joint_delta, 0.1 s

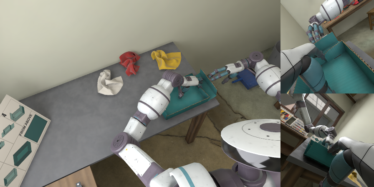R joints 60 45 -25 70 129 -86 -91, 705 -320 793, 1 66 -75, 1 75 66, 119, tips 21 -14 152, 30 127 154, 6 130 155. L joints 77 21 -58 92 70 -62 -29, 699 -132 767, 2 -13 -99, -16 98 -13, 119, tips 22 18 150, 29 -128 154, 6 -134 152. Torso joints 403. Base. Camera 47 354 2007, 51 -12 -85, -29 -96 -4

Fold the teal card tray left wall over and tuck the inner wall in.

R500500499501498502501500t500501501i500499500m500500500 L490503505498508514483500t499499500i500495498m500501500 B500500500
